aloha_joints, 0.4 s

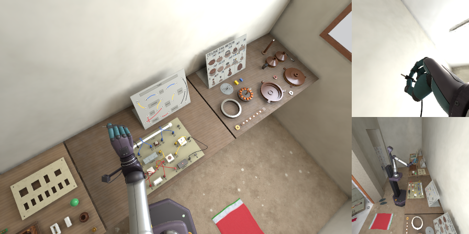R joints -82 14 -80 117 7 -63 12, 589 95 622, 99 12 -5, 6 -3 100, 1, tips 19 35 107, 19 55 108, 7 45 63, -10 43 56, -22 42 51. Torso joints 731. Base. Camera 276 2 1323, 35 -21 -91, -31 -95 9
[-1.434, 0.241, -1.388, 2.039, 0.115, -1.103, 0.211, 0.01, 0.019, 0.035, 0.107, 0.019, 0.055, 0.108, 0.007, 0.045, 0.063, -0.010, 0.043, 0.056, -0.022, 0.042, 0.051, 0.731, 0.000, 0.000, 0.000]

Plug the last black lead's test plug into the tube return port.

[-1.430, 0.239, -1.388, 2.039, 0.109, -1.104, 0.216, 0.00, 0.019, 0.040, 0.104, 0.020, 0.049, 0.105, 0.007, 0.045, 0.063, -0.010, 0.043, 0.056, -0.021, 0.041, 0.052, 0.731, 0.007, -0.027, 0.000]
